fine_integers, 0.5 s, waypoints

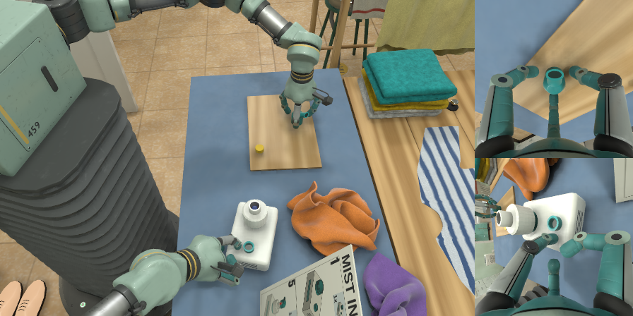R 518 -68 866, 38 65 -66, -33 -58 -75, 9, tips 0 0 146, 16 9 108, -16 9 108. L 568 397 834, 1 0 -100, 7 -100 0, 55, tips 0 36 146, 31 -18 147, -31 -18 147. Base. Camera 663 -376 1636, -22 57 -79, 95 29 -6
51836,-6767,86556,-22347,5949,-2735,930,0,5,14646,1645,941,10812,-1640,950,10846,56766,39660,83356,31385,1049,91,5535,0,3601,14640,3060,-1802,14683,-3064,-1794,14651,0,0,0

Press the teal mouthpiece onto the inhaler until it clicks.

51749,-6804,85942,-22424,6014,-2664,1300,0,619,14270,1660,986,10775,-1651,955,10839,56808,39525,83299,31383,1047,77,4547,0,3201,14640,2610,-1502,14683,-2714,-1543,14651,22,-11,-4
